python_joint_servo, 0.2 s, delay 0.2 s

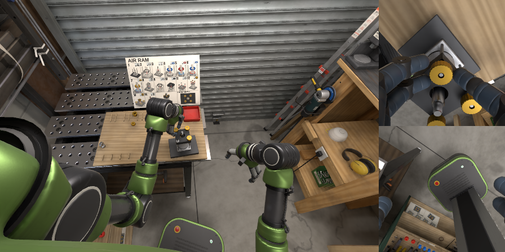R joints -11 -6 134 29 -98 143, 401 -101 188, 0 0 -100, -49 -87 0, 109, tips 0 -64 146, 12 62 147, -12 63 147. L joints 2 3 119 13 -84 162, 515 214 157, -1 0 -100, 95 -32 -1, 24, tips 0 20 145, 12 -22 147, -12 -19 146. Torso joints 816. Base. Camera 101 21 859, 53 16 -83, 29 -96 0
right.servo_j([-0.200, -0.111, 2.343, 0.512, -1.703, 2.496])
right.gripper.move(0.109)
right.move_thumb(0.000, -0.064, 0.146)
right.move_index(0.012, 0.062, 0.147)
right.move_middle(-0.012, 0.063, 0.147)
left.servo_j([0.041, 0.050, 2.071, 0.230, -1.466, 2.831])
left.gripper.move(0.024)
left.move_thumb(0.000, 0.020, 0.145)
left.move_index(0.012, -0.022, 0.147)
left.move_middle(-0.012, -0.019, 0.146)
torso.move(0.816)
base.move(0.000, 0.000, 0.000)

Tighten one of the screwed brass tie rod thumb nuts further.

right.gripper.move(0.110)
right.move_index(0.012, 0.063, 0.147)
left.servo_j([0.032, 0.046, 2.074, 0.197, -1.453, 2.874])
left.gripper.move(0.026)
left.move_thumb(0.000, 0.022, 0.146)
left.move_index(0.012, -0.022, 0.146)
left.move_middle(-0.012, -0.021, 0.147)
